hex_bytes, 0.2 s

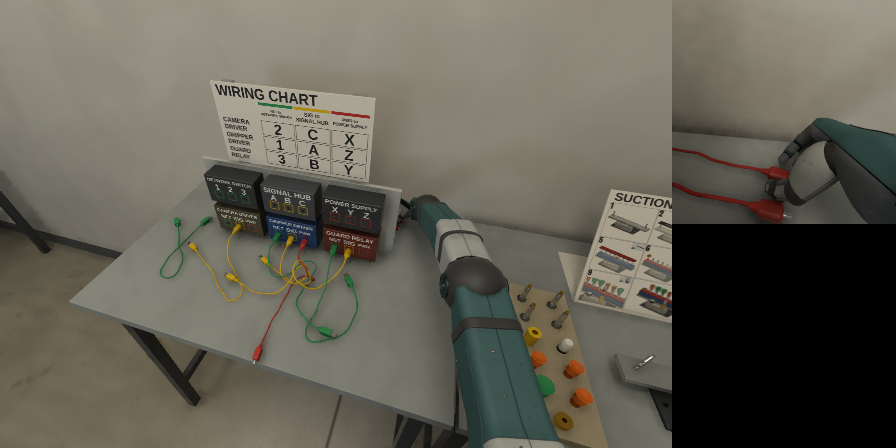R 217 687 816, -41 85 32, 62 0 79, 16, tips 15 25 124, 15 69 125, 7 44 74. Base. Head 17 41. Camera 708, 0 66 75, 100 0 0

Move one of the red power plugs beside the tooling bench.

7F27FF811800800800D64800800800800800800800800800800800800800800
